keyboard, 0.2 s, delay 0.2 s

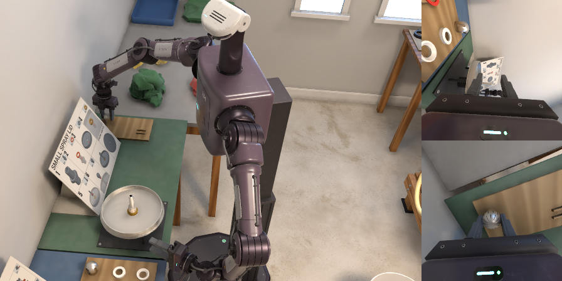R -425 1428 1625, 0 100 0, 95 0 -31, 38. L -127 1315 842, -89 0 46, 0 -100 0, 41. Base. Camera 1476, 4 69 72, 100 -5 0

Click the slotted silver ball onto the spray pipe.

R> r11 x10
